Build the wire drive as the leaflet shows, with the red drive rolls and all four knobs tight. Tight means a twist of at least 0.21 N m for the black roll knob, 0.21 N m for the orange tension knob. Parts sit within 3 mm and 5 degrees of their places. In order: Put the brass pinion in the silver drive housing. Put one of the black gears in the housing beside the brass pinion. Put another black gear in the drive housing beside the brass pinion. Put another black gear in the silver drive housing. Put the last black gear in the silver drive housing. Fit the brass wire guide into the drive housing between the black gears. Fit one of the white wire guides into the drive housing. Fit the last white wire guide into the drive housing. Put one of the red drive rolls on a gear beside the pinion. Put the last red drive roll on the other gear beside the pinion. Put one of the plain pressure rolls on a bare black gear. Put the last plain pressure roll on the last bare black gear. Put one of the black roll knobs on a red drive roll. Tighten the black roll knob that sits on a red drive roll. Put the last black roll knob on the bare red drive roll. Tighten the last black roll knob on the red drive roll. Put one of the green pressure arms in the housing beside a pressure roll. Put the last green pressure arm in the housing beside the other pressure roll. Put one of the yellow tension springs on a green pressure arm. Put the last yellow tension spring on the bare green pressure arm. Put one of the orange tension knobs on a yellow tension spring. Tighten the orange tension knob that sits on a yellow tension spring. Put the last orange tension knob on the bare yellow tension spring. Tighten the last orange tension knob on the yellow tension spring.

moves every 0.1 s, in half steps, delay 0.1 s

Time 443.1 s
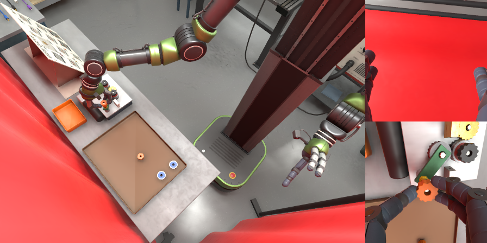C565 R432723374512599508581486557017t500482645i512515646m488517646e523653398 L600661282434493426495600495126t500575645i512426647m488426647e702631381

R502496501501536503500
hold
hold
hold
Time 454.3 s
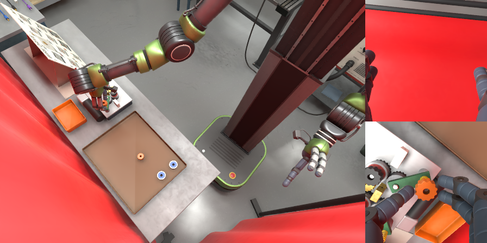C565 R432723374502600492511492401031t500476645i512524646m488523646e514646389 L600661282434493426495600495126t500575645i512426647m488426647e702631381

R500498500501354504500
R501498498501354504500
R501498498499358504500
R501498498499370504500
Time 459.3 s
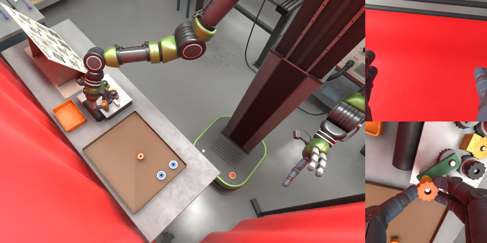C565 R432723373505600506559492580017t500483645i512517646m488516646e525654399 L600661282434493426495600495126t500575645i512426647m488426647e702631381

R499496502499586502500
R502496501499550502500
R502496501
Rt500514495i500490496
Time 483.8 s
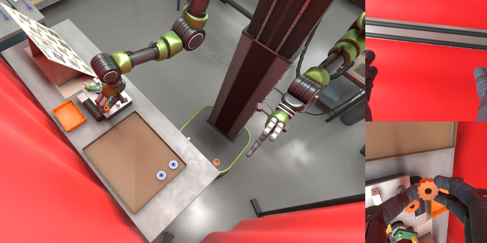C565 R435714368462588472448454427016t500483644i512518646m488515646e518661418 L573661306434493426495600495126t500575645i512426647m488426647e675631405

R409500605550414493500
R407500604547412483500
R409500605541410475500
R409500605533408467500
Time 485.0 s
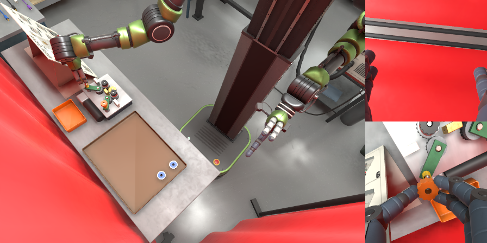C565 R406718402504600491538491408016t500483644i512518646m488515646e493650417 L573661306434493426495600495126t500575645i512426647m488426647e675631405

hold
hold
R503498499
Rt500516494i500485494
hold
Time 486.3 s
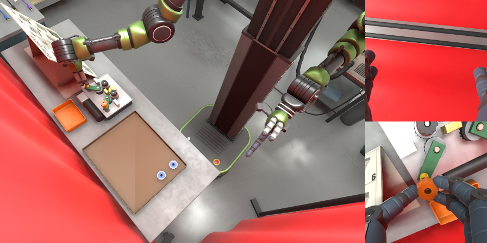C565 R407720401503600491538491408016t500483645i512518646m488515646e493650416 L573661306434493426495600495126t500575645i512426647m488426647e675631405

hold
hold
R502502501
R502508501
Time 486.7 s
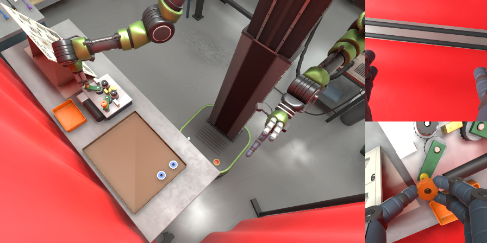C565 R407720401503600491538491408016t500483645i512518646m488515646e493650416 L573661306434493426495600495126t500575645i512426647m488426647e675631405

R502510501
R502510501
R502504501500504500500
R504502501500512500500
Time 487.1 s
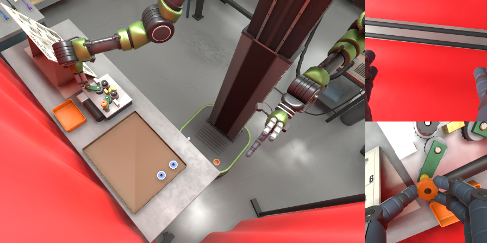C565 R406722401503600491538491408016t500483645i512518646m488515646e492650416 L573661306434493426495600495126t500575645i512426647m488426647e675631405

R504498501500540500500
R506498502500574500500
R506498500500608500500
R508498501500628500500
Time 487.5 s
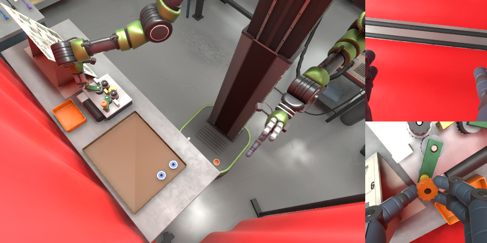C565 R407723402501600491511491401016t500483645i512517646m488515646e488647415 L573661306434493426495600495126t500575645i512426647m488426647e675631405

R506498500501638498500
R507498498501642498500
R507498498501642498500
R507498498500642500500
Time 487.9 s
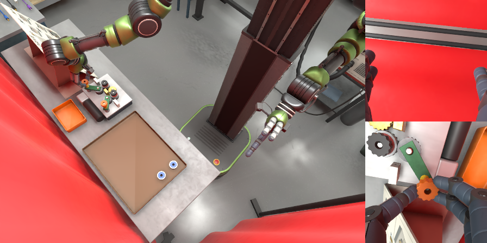C565 R407723402494600493435491424016t500483645i512517646m488515646e478640414 L573661306434493426495600495126t500575645i512426647m488426647e675631405

R506498496498642499500
R506498496498642499500
R504498495498642499500
R504498495498642499500
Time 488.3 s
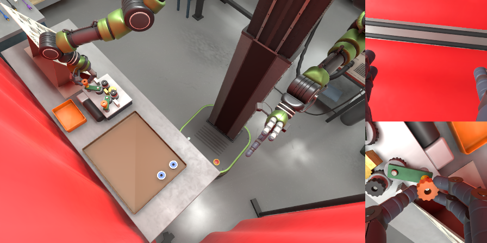C565 R408723401490600500400490498016t500483645i512517646m488515646e476639418 L573661306434493426495600495126t500575645i512426647m488426647e675631405

R502498494498644499500
R502498494498642499500
R500498494500630500500
R499498496499610502500
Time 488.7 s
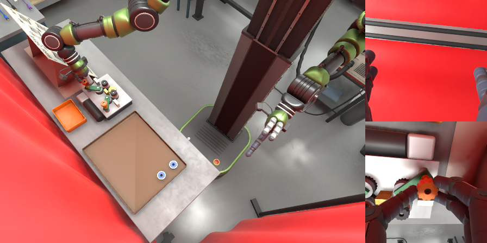C565 R408723401493600507426491566016t500483645i512517646m488515646e481643422 L573661306434493426495600495126t500575645i512426647m488426647e675631405

R501498496499570502500
R501498496497534501500
R503498499
hold
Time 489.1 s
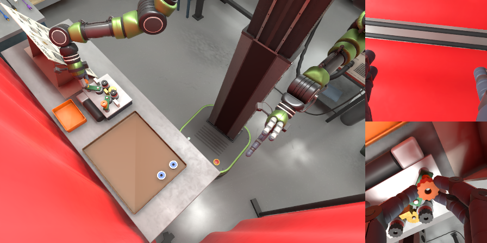C565 R408723400498600508468491594016t500483645i512518646m488515647e487648424 L573661306434493426495600495126t500575645i512426647m488426647e675631405

hold
R503498499502494501500t500512496i500489496m500488496
R503498499502490501500t500504499i500496499m500496499
R503498499500488500500t500499500i500501500m500501500
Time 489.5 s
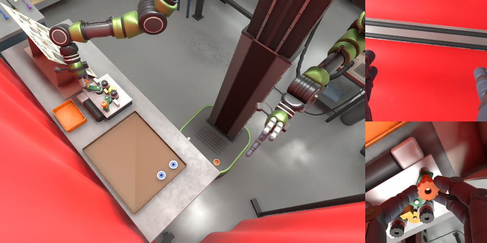C565 R408723400497600508466491594017t500483645i512518646m488516647e487648424 L573661306434493426495600495126t500575645i512426647m488426647e675631405

R503498499500482500500t500498500i500502500m500502500
R502498501498456499500t500497500i500503500m500503500
R501498503498424499500t500496500i500503500m500504500
R501498503498392499500
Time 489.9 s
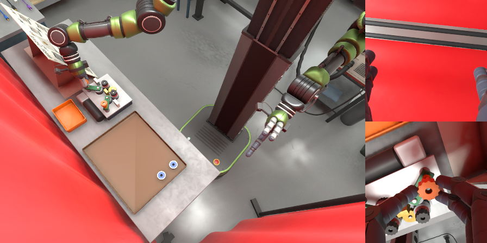C565 R408723400496600507447492584024t500480645i512522646m488520647e484646423 L573661306434493426495600495126t500575645i512426647m488426647e675631405

R501498503498374499500i500501500
R504498501501364498500t500498500i500499500m500503500
R503498503501362498500i500499500
R506496502501362498500t500498500i500501500
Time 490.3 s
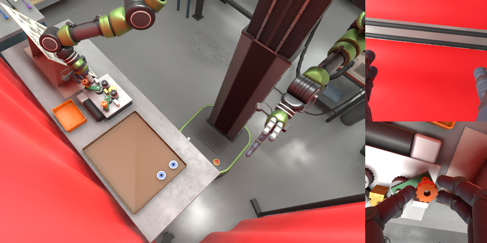C565 R407723401492600501403492523029t500477645i512522646m488523647e475638419 L573661306434493426495600495126t500575645i512426647m488426647e675631405

R505496504501362498500i500501500
R503496503503362499500
R503496503502360501500
R502498501502360501500
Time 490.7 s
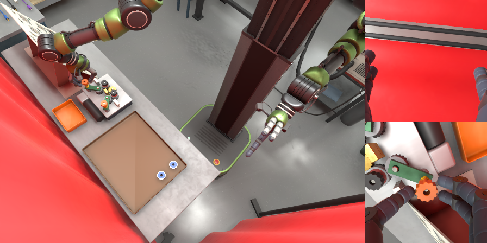C565 R407723401494600495417492444031t500476645i512523646m488524647e475637414 L573661306434493426495600495126t500575645i512426647m488426647e675631405

R503498503502360501500
R501498503502362501500
R501498503502362501500
R500498500502362501500
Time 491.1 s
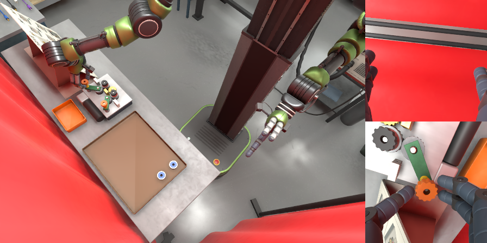C565 R407723401500600492485492401031t500476645i512523646m488524647e485644414 L573661306434493426495600495126t500575645i512426647m488426647e675631405

R500498500501360503500
R500498500499360502500
R502498501499362502500
R501498498499362502500
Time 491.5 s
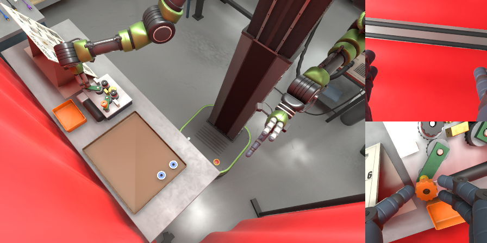C565 R407723401506600495563492423031t500476645i512523646m488524647e496652417 L573661306434493426495600495126t500575645i512426647m488426647e675631405

R501498498499364504500
R500498500499376504500
R500498500499394504500
R500498500499432502500
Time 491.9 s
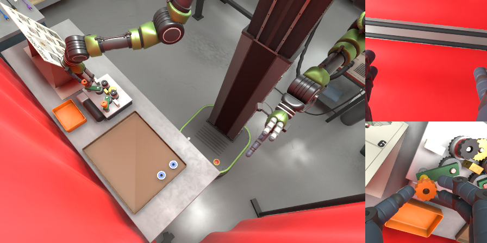C565 R407722401507600499599493487031t500476645i512523646m488524647e503656421 L573661306434493426495600495126t500575645i512426647m488426647e675631405

R500498500499466502500
hold
hold
hold
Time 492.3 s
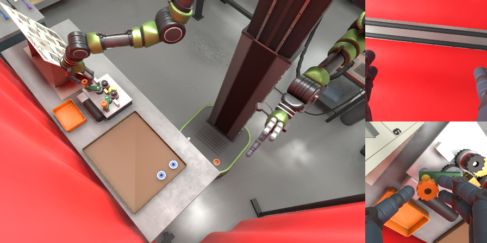C565 R406722401507600500600493502031t500476645i512523646m488524647e504656422 L573661306434493426495600495126t500575645i512426647m488426647e675631405

hold
hold
R504500499
hold
R504498499
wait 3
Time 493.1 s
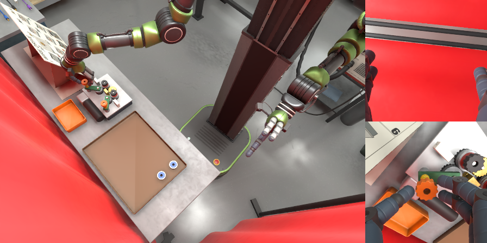C565 R407722401507600500600493502031t500476645i512523646m488524647e504657422 L573661306434493426495600495126t500575645i512426647m488426647e675631405

Rt500503500i500497500m500495499
Rt500504500i500496500m500494499
Ri500496500
Rt500504500i500496500m500495500
Rt500499500i500496500m500496500
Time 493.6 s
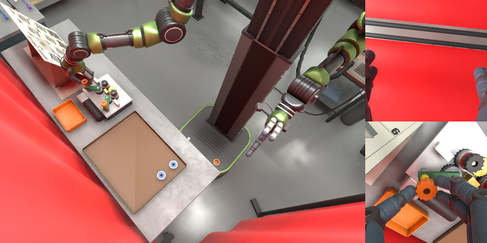C565 R407722401507600500600493502023t500479645i512520646m488518646e504657422 L573661306434493426495600495126t500575645i512426647m488426647e675631405

Ri500496500m500496500
Rt500501500i500499500m500499500
Rt500507498i500496498m500496498
Rt500513496i500492497m500492497
Rt500516494i500489496m500489496
R502498501500506500500t500514495
R503498503500534500500i500489496m500489496
